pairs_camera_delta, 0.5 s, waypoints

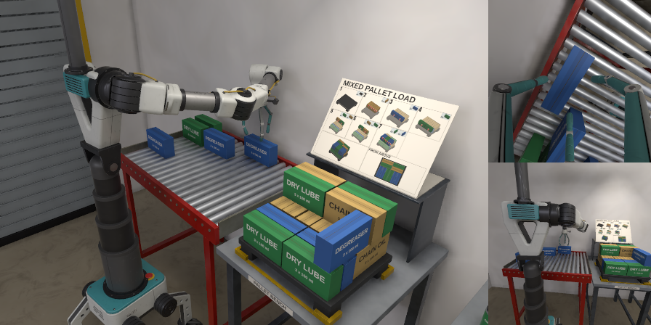R 68 -134 1821, 2 88 47, -77 31 -56, 102, tips 0 -57 199, 50 29 200, -50 29 199. Base. Camera 1674, 0 -89 -46

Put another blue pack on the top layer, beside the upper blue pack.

position x=+4 y=+54 z=+27 grip=+1 index index_x=+0 index_y=+0 index_z=+0 middle middle_x=+0 middle_y=+0 middle_z=+0
